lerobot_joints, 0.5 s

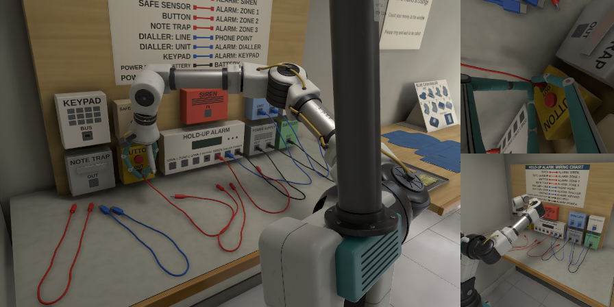R joints 128 20 -108 74 -83 77 -121, 740 -27 52, 33 -5 -94, 93 -12 33, 19, tips 0 -19 167, 6 -12 195, -8 -13 195. Torso joints 173. Base. Camera -79 362 495, 68 -63 -39, -66 -75 5
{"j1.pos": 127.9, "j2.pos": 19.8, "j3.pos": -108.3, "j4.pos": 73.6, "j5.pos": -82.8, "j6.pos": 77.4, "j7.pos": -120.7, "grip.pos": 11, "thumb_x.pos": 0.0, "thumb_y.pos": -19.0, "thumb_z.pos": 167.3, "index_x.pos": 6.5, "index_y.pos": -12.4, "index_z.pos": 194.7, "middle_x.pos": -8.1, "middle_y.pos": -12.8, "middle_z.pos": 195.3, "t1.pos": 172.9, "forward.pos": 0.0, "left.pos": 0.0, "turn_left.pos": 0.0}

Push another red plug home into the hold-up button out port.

{"j1.pos": 129.1, "j2.pos": 21.5, "j3.pos": -108.2, "j4.pos": 80.2, "j5.pos": -84.1, "j6.pos": 77.1, "j7.pos": -115.5, "grip.pos": 3, "thumb_x.pos": 0.0, "thumb_y.pos": -18.6, "thumb_z.pos": 167.5, "index_x.pos": -5.6, "index_y.pos": -1.2, "index_z.pos": 193.4, "middle_x.pos": 4.6, "middle_y.pos": -0.2, "middle_z.pos": 193.9, "t1.pos": 172.9, "forward.pos": 0.1, "left.pos": 0.0, "turn_left.pos": 0.0}
